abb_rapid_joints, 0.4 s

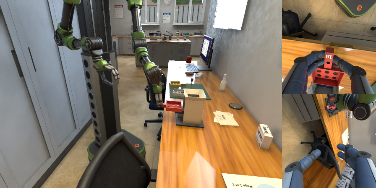R joints -3 -46 140 0 -85 -11, 301 -194 292, 74 16 -66, 63 18 75, 42, tips 0 -30 145, 12 29 147, -12 29 147. L joints -33 15 62 -24 -105 -20, 479 41 106, 23 5 -97, -54 84 -9, 13, tips 0 15 144, 12 -15 146, -12 -16 146. Torso joints 823. Base. Camera 1010 -728 600, -62 67 -41, 74 67 -1
T_ROB_R: MoveAbsJ [-2.7,-46.0,139.8,-0.1,-84.8,-11.2], vmax, fine, tool0;
T_ROB_R: g_MoveTo 42.2;
T_ROB_R: Set_thumb [0.0,-30.3,145.2];
T_ROB_R: Set_index [11.5,29.0,146.7];
T_ROB_R: Set_middle [-11.5,29.0,146.7];
T_ROB_L: MoveAbsJ [-32.9,14.8,62.4,-23.8,-105.4,-19.9], vmax, fine, tool0;
T_ROB_L: g_MoveTo 13.4;
T_ROB_L: Set_thumb [0.0,15.2,143.8];
T_ROB_L: Set_index [11.5,-15.0,146.1];
T_ROB_L: Set_middle [-11.5,-15.5,146.0];
Set_torso [823.4];
Set_base [0.0,0.0,0.0];

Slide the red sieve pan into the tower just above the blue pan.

T_ROB_R: MoveAbsJ [-2.6,-46.0,139.8,0.0,-84.8,-11.3], vmax, fine, tool0;
T_ROB_R: g_MoveTo 42.4;
T_ROB_R: Set_thumb [0.0,-30.3,146.0];
T_ROB_R: Set_index [11.5,29.5,146.5];
T_ROB_R: Set_middle [-11.5,29.5,146.5];
T_ROB_L: MoveAbsJ [-32.5,16.1,60.2,-23.9,-104.2,-20.0], vmax, fine, tool0;
T_ROB_L: g_MoveTo 0.0;
T_ROB_L: Set_thumb [0.0,-8.9,131.8];
T_ROB_L: Set_index [11.5,8.9,135.1];
T_ROB_L: Set_middle [-11.5,8.3,135.0];
